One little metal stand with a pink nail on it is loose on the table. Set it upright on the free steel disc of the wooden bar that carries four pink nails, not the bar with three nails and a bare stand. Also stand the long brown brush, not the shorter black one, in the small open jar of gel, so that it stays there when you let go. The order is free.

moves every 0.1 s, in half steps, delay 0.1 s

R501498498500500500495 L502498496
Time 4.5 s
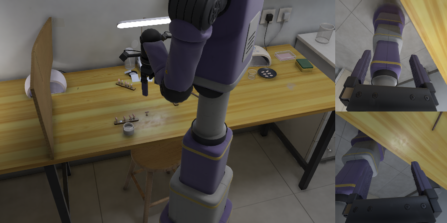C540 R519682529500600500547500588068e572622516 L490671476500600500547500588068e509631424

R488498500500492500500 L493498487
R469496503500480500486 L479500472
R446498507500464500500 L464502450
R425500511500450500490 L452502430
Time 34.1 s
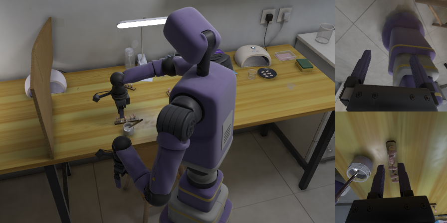C540 R454741522500600499468501595023e509680529 L466756446500600500547500588068e499714401

hold
R503498499500500500500
hold
hold
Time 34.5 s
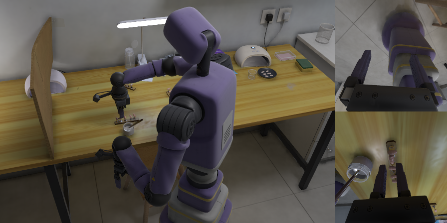C540 R454741522500600500468500595017e509680529 L466756446500600500547500588068e499714401

hold
R502508501
R499518502500498500500
R500522500
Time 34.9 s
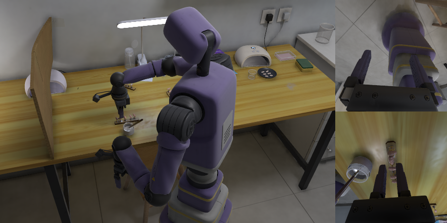C540 R454743523500600500467500595017e508680528 L466756446500600500547500588068e499714401

R502524496
R504522497
R504516497
R503512499
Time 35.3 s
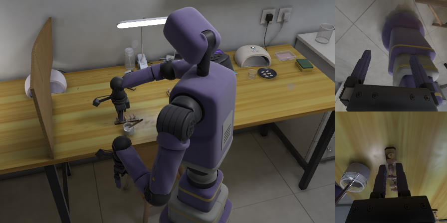C540 R454748523500600499467501594017e507683525 L466756446500600500547500588068e499714401

R503510499
R503504499
hold
hold
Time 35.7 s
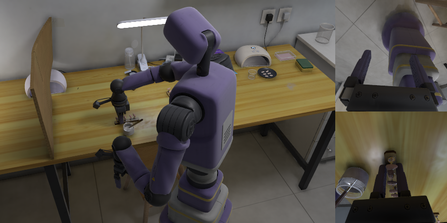C540 R453750523500600500467501594017e507684524 L466756446500600500547500588068e499714401

hold
R503496499500500500497
R503496499500500500496
hold
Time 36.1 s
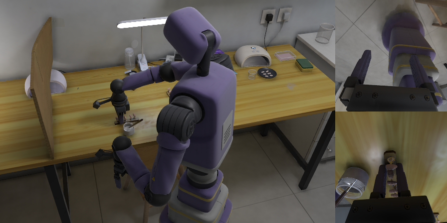C540 R453750523500600499467501594013e507683524 L466756446500600500547500588068e499714401

R504496497500500500497
hold
hold
R504498500
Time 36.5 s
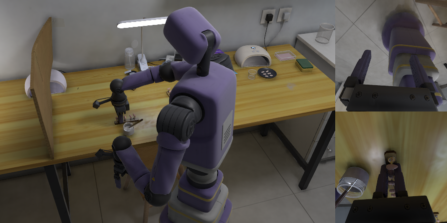C540 R453750522500600499467501594010e507683524 L466756446500600500547500588068e499714401

hold
hold
R504494500
R504492500
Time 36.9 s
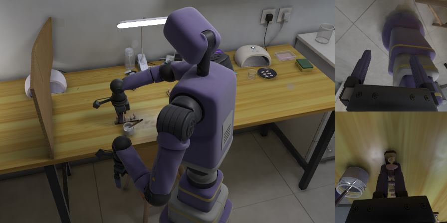C540 R453750523500600499467501594010e507683524 L466756446500600500547500588068e499714401

R506492501e498492504
R508494502e500492504
Re500496500
hold
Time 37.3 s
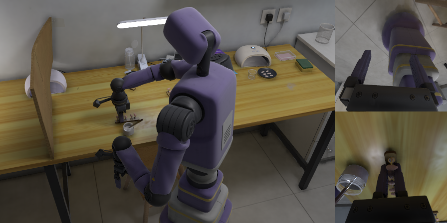C540 R454749523500600500467501594010e507682526 L466756446500600500547500588068e499714401

hold
R504500497
R503502499
R503502499
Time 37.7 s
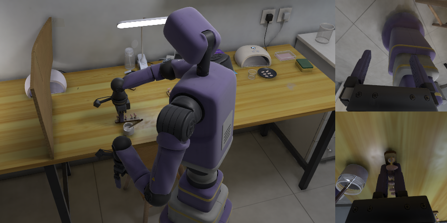C540 R454749523500600499467501594010e507682526 L466756446500600500547500588068e499714401

hold
hold
hold
R503500499
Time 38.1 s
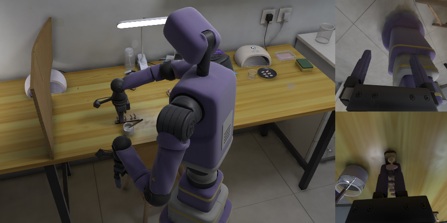C540 R454750523500600499467501594010e507682526 L466756446500600500547500588068e499714401

hold
R505500498
R505500498
hold
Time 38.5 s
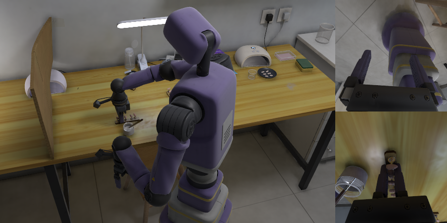C540 R454750523500600499467501594010e507683525 L466756446500600500547500588068e499714401

R503500499
hold
R504500500
R506500501
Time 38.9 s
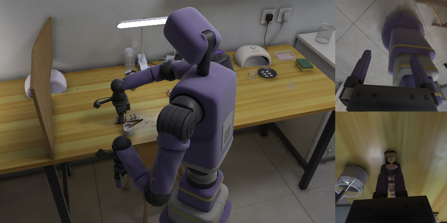C540 R454750523500600499467501594010e507683525 L466756446500600500547500588068e499714401

R508500502
hold
R508500502
hold
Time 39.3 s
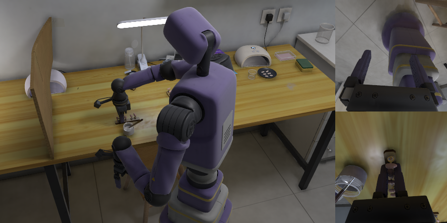C540 R454750523500600499467501594010e507683526 L466756446500600500547500588068e499714401

hold
hold
R505500498500500500511
hold
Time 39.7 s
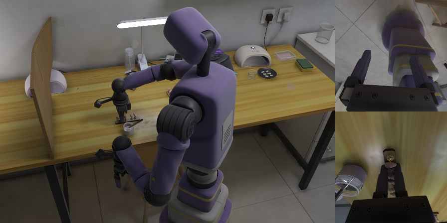C540 R455750524500600499467501594010e508683526 L466756446500600500547500588068e499714401

hold
hold
hold
hold
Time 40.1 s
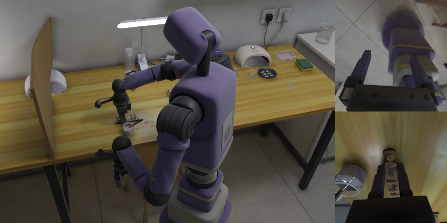C540 R455750524500600499467501594021e508683526 L466756446500600500547500588068e499714401

R501484498
R499470497
R501456498
R501446498
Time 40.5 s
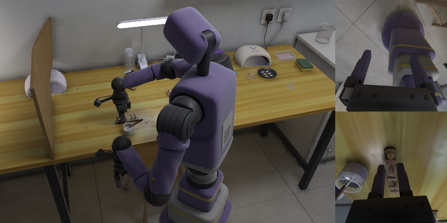C540 R455747524500600499467501594021e508681527 L466756446500600500547500588068e499714401

R503438499
R503434499
R503448499
R503466499
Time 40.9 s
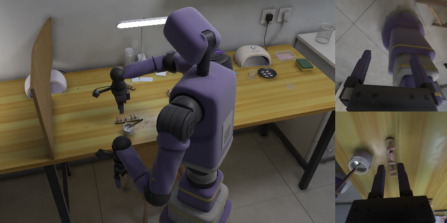C540 R454733524500600500467500594021e510675532 L466756446500600500547500588068e499714401

R503484499
R503494499
hold
hold
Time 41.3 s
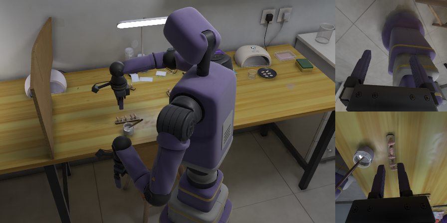C540 R454730524500600499467501594021e510674533 L466756446500600500547500588068e499714401

hold
hold
hold
hold
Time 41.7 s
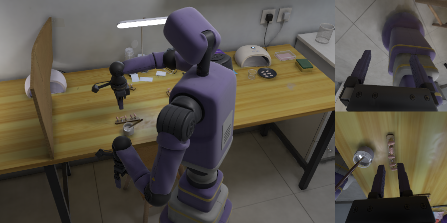C540 R454730524500600499467501594021e510674533 L466756446500600500547500588068e499714401

hold
hold
hold
hold
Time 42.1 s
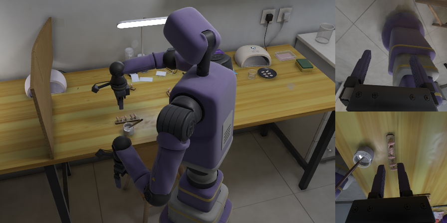C540 R454730524500600499467501594021e510674533 L466756446500600500547500588068e499714401

hold
hold
hold
hold
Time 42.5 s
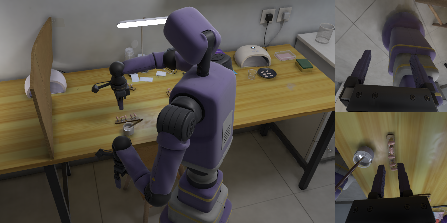C540 R454730524500600499467501594021e510674533 L466756446500600500547500588068e499714401

hold
hold
hold
hold
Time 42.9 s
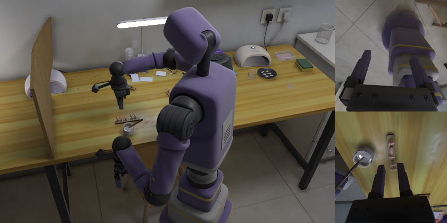C540 R454730524500600499467501594021e510674533 L466756446500600500547500588068e499714401

done
